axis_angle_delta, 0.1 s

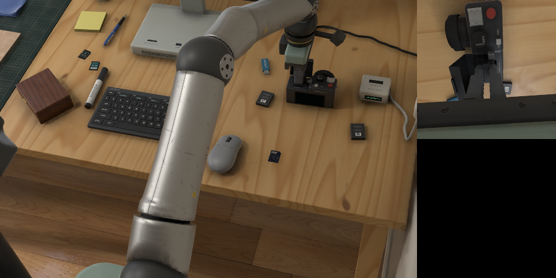R 703 -105 813, 0 0 -100, -100 0 0, 8. Camera -358 -312 1934, 58 25 -78, 29 -95 -10

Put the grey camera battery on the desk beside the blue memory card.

position: 0.0 0.0 0.3; gripper: 0.0
